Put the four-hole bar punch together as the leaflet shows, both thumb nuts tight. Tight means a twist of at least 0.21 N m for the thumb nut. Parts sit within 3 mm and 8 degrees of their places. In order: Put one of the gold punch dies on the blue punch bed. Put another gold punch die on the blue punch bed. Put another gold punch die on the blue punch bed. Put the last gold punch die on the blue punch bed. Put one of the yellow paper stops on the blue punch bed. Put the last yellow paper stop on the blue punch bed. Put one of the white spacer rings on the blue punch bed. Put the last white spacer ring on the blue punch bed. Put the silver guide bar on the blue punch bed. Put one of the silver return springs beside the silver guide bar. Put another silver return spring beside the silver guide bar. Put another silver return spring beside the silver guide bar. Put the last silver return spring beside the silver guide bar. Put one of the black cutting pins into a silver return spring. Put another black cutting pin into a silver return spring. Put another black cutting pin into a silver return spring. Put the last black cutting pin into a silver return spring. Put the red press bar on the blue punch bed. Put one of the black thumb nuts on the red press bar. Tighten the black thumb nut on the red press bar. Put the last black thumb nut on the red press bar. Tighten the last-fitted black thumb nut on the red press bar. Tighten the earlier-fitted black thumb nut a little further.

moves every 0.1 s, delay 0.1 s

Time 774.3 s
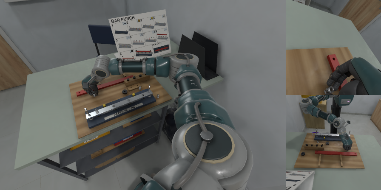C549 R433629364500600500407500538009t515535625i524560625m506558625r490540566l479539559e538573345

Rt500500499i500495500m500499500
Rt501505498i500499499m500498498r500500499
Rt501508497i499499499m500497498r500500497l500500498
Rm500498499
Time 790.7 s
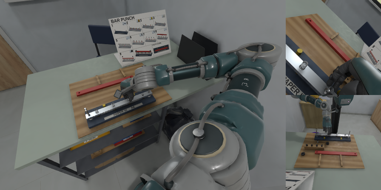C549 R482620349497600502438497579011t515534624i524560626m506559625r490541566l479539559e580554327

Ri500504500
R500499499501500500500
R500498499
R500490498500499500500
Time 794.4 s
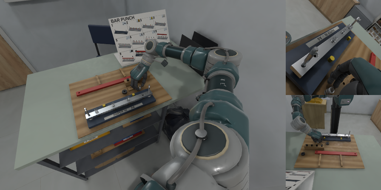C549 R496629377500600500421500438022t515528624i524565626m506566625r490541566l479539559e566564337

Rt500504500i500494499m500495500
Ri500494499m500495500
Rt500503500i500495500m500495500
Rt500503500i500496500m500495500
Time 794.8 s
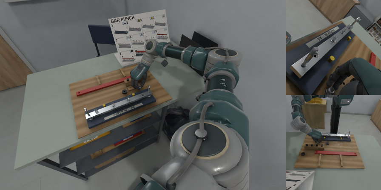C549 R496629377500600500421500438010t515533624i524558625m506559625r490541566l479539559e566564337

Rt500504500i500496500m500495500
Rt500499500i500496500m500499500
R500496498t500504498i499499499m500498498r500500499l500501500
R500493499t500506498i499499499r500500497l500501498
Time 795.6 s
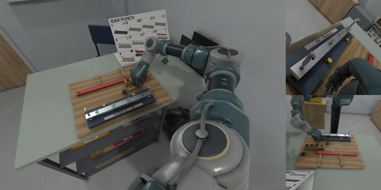C549 R496625377500600500421500438005t515535624i524554625m506556625r491541563l479539557e566563336

R500496499i499498500m500497499r500501498l500501498
Rr500501499
hold
Rl501500500
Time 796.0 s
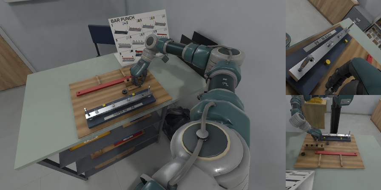C549 R496624377500600500421500438005t515535624i524554626m507556625r490541560l478540554e567563336

R500498498500501500500
R500492496500506499500
R500485492501513496500
R502482485502521493500
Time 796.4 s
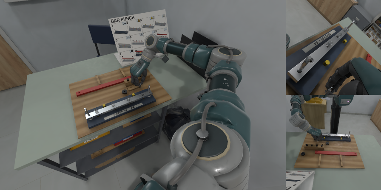C549 R496623377501600500420501441005t515535624i523554626m507556625r490541560l479540554e568562336

R503483478502526492500
R503487474502529491500
R503492472501529491500
R502498472499528491500
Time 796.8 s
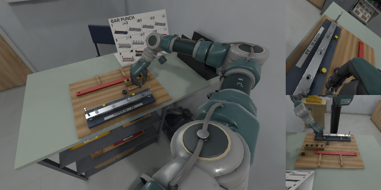C549 R497616369513599501405512472005t515535624i523554626m507556625r490541560l479540554e577556330

R502502474498526492500t500506499
R501505481498520494500r500500499
R501506487499512497500l500500499
R501504493499505499500i500497499m500496499
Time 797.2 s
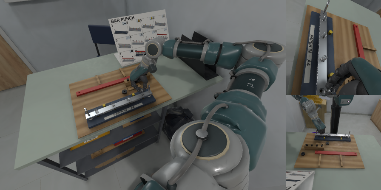C549 R498617360523597493403523507005t515535624i523554626m507556625r490541560l479540554e582553326

Rt499504499i500498499m500497499
Rl500500501
R500499499500500499500r500500501
hold
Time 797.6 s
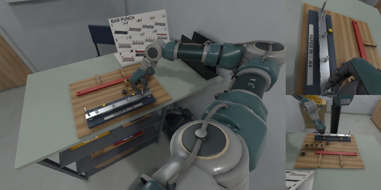C549 R499618358523597491404524511005t515535625i524554625m507556626r490541559l478540554e583552325

hold
R500501499
R501503499
R501503499
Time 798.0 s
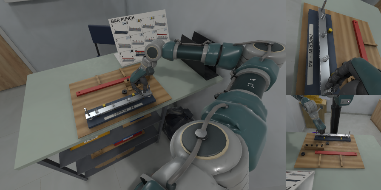C549 R499618358524597491404525511005t515535625i524554625m507556626r490541560l478540554e582552326

R500502499
R498501499
R497500499501500501500
R500500498503500508500
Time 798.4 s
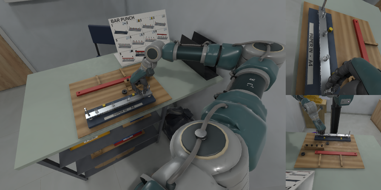C549 R499619358524597491404525511005t515535625i524554625m507556626r490541560l478540554e582553326

R504500496506500515500e521490480
R508501496507500518500e523487475
R508501497506500518500t500503499i500499500m499498499
R506502498503501511500t500501500m500499500
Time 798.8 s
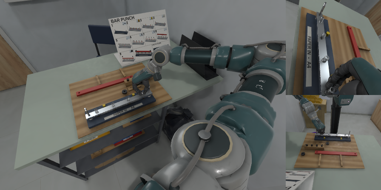C549 R499619358507600497401507512005t515535625i524554625m507556626r490541560l478540555e588549319

Rt500499500i500501500m500501500
Rt500498500m501502500
Rt500498500i500502500m500502500
Rt500498500i500503500m500503500
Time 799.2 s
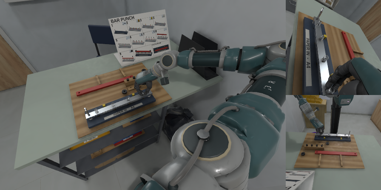C549 R500620358497600500401497513007t515534625i524555626m507557626r490541560l478540555e591547316

Rm500502500
Rt500501500i500503500m500502500r500500502l500500502
Rr500499503
Rr500498503
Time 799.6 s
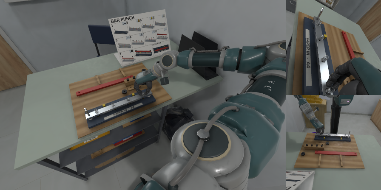C549 R500620358497600500401497513011t515532625i524558625m507560626r490541561l478540555e591547316

Rr500499503l500500502
hold
hold
Rt500496500i499505500m500504500r500500501l501500501
hold
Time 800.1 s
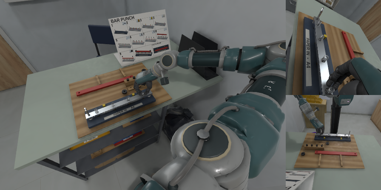C549 R500620358497600500401497513011t515533625i524559626m507560626r490540565l478540558e591547316

R500498499i500504500
Rl500499501
hold
hold
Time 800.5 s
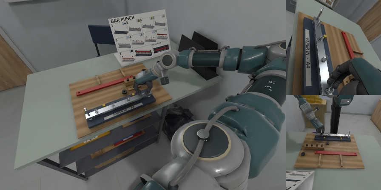C549 R500620358497600500401497513019t515530625i524564626m507564626r490540566l479539559e591547316

R499494498
R499484498501501500500
R500471503501507500500t500497500i500503500m500503500
R502461513500516500500
R503460526499523499500
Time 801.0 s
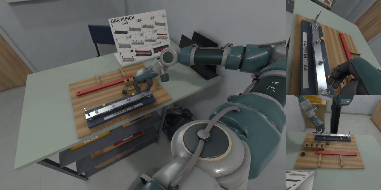C549 R500613358497600501401497516020t515529625i524565626m507565626r490540566l478539559e592546314

R504468541500526499500
R505482551500527499500
R506496556500527500500
R505510554500527500500
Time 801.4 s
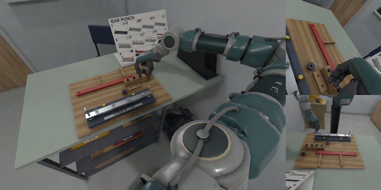C549 R502600374499600501413498550025t514527625i524567626m507567626r490540566l478539559e591545316

R505522550500527499500
R504530540500524499500
R503535527501521499500
R502532515501516499500
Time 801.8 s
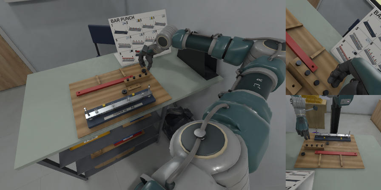C549 R504608395499600500438500578025t514527625i524567626m507567626r490540566l478539559e584551324

R501524506501511499500
R501515501501506500500
hold
hold
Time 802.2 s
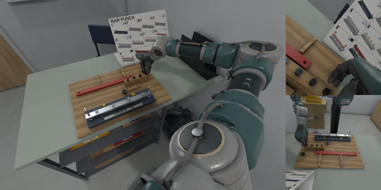C549 R505619400500600500452500588025t514527625i524567626m507567626r490540566l478539559e581554327

hold
R499502500500500499500
R499505501
R499507500
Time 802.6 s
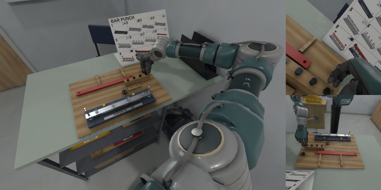C549 R505619400500600501453499588025t514527625i524567626m507567626r490540566l478539559e580554327

R500508499t501505500i500497500m500496500
R500507498500500500500t501507500i500494500m500494500
R500504498t500507500m500494500
Rt500506500i500494500m500493500
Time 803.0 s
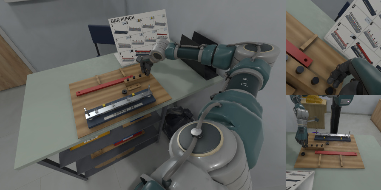C549 R505623400500600500453500588018t515530625i524564626m507564626r490540566l478539559e580555328

Rt500506500i500494500m500494500
Rt500501500i500494500
Ri500494500m499499499
R500501498t500507498i499498499m499496498
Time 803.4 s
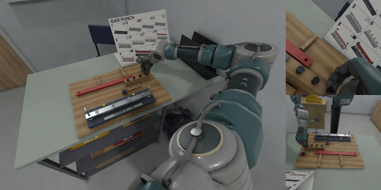C549 R505623400500600500453500588009t515534626i524557626m507559627r490540566l478539559e580555328

Rt501515496i499497498m499494497r500501499l501500499
Rt502520493i498494497m500491496r500500497l501500497
Rt502518494i498493497
Rt502519493i498491497m500490496r500500497
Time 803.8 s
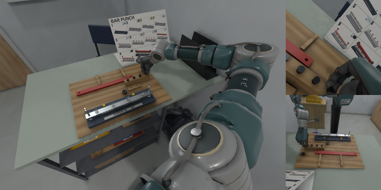C549 R505623400500600500453500588006t515536625i524557625m506558626r490540565l479539558e579555328

R499498499r500500497l501500498
R499495499l501500498
R500492499t501516494i498493497r500500497l500500498
R500485498t501513496i498494498m499491497r500500497l500500498
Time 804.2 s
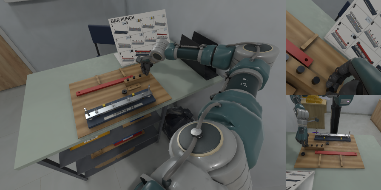C549 R505622400500600500453500588005t515537625i524556626m507558626r490540561l479539555e579555328

R500481498l500500498
R500481498r500501498l500501498
R499483498t501514495
R500487498
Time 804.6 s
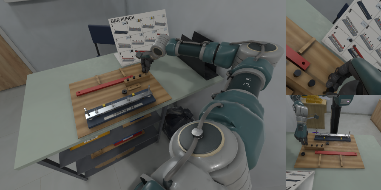C549 R505616400500600500453500588006t515536625i524556626m506558627r491540558l479540553e580553327

R500492499r499501499l500501499
hold
hold
Rr500502499l500501499
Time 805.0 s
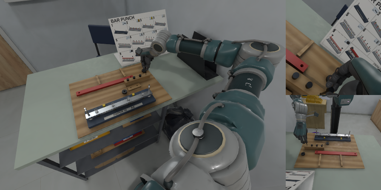C549 R505613400500600500453500588006t515536625i524556626m506558627r490541557l478541551e581553327

hold
R500497498
R500490495
R499481489
R498475475
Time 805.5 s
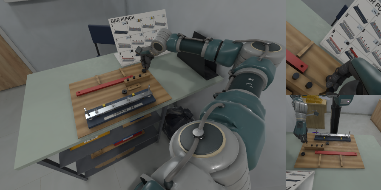C549 R505610399500600500453500588006t515536625i524556626m506558627r490543556l478542551e581553326

R496474461
R496480451t501515495m499491495e517490483
R494487447t501516495i499493497m499490495
R493494446499500500500t501518494i499492497
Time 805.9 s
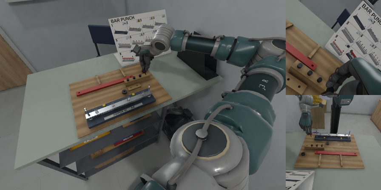C549 R503601383500600501453499588006t515536625i524556626m506558626r490543556l478542551e586549321

R494500447t501519493m500490495
R495505454
R496508463
R497510475
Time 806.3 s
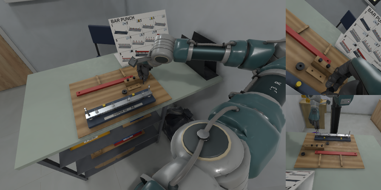C549 R501602363500600500453500588005t515537625i525556625m506558626r490543556l478542551e591545316

R497510485t500513496i498495498m500492496
R498506493
hold
R500500498t501514496
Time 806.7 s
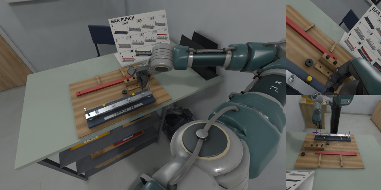C549 R500605358500600500453500588006t514536625i524556625m507558626r490543556l478542551e591545315

hold
hold
hold
R499503499500500498500
R498507499500500496500
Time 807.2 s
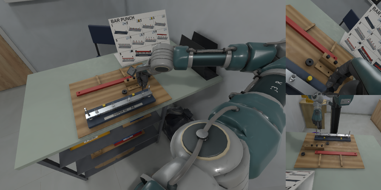C549 R500605358500600500453500588006t514536625i524556625m507558626r490543556l478542551e592545315

R497507499
R498505500
R500505499
R500506498
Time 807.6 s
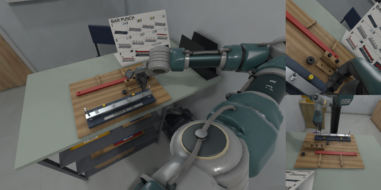C549 R500608358504600500453502588006t514536625i524556625m507558626r490543556l478542551e590546317

R500504498501500500500
hold
hold
Rt502514495m499491496
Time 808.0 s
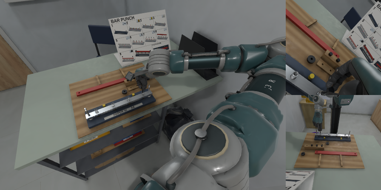C549 R500610358504600500453502588006t514536625i524556625m507558626r490543556l478542551e590546317

R500500499
R500505499
R500509498
R500510498
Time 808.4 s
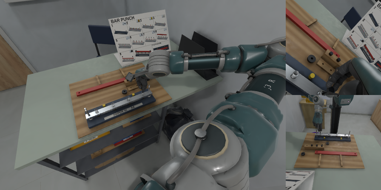C549 R500611358504600500453502588005t514537625i524556625m506558626r490543556l478542551e590546318

R499508498
R499505499
R500503499
R500504499
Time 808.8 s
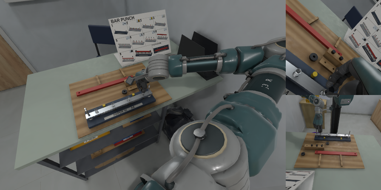C549 R500615358504600500453502588005t514537625i524556625m506558626r490543556l478542551e589546318

R500505499
hold
hold
hold
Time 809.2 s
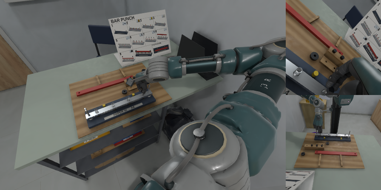C549 R500616358504600500453502588005t514537625i524556625m506558626r490543556l478542551e589547319

R500501499
R500502499t502510497i499495498m500493497
R500502499t501503499i500498499m500498499
Rt500499500i500501500m500501500
Rt500499500i500502500m500502500
